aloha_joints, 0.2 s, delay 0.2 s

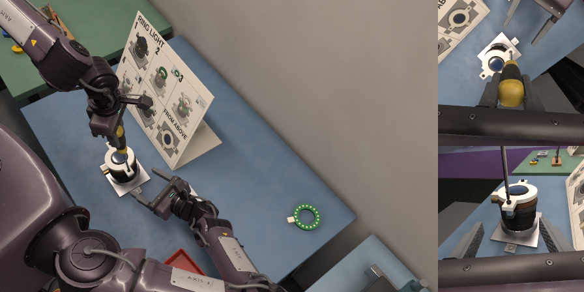R joints 75 64 -124 116 3 36 -134, 329 -37 973, -8 97 -22, 100 8 0, 80. L joints 135 21 -102 124 -68 37 137, 323 21 1158, 0 0 -100, -86 -50 0, 28. Torso joints 795. Base. Camera 73 -474 1937, 43 32 -85, 64 -77 4
[2.362, 0.365, -1.772, 2.172, -1.195, 0.653, 2.386, 0.26, 1.307, 1.111, -2.166, 2.025, 0.051, 0.624, -2.346, 0.73, 0.795, 0.000, 0.000, 0.000]

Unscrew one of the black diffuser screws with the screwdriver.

[2.440, 0.350, -1.838, 2.184, -1.110, 0.683, 1.571, 0.00, 1.311, 1.114, -2.165, 2.029, 0.049, 0.623, -2.345, 0.73, 0.793, 0.000, 0.000, 0.000]
